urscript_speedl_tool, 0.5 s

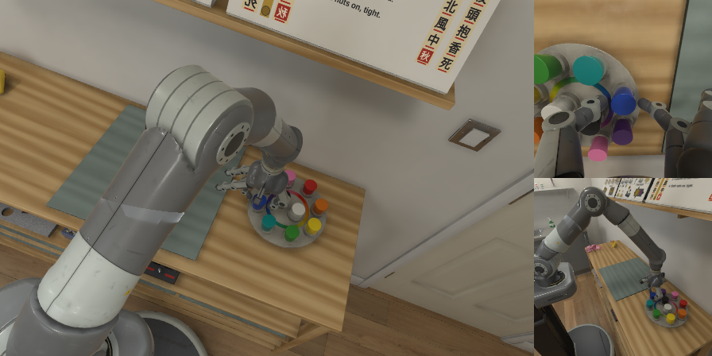R 144 862 491, 0 100 0, -92 0 39, 51, tips 0 -38 176, 30 124 157, 0 36 178, -30 125 157. Base. Camera 926, 16 82 54, 98 -19 0

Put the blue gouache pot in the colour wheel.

speedl(in_tool([0.000, 0.000, -0.055, 0.00, 0.00, 0.00]), a=5)
rq_move(169)
set_thumb([0.000, 0.000, 0.000])
set_index([0.000, 0.000, 0.000])
set_middle([0.000, 0.000, 0.000])
set_ring([0.000, 0.000, 0.000])
set_base([0.000, 0.000, 0.000])
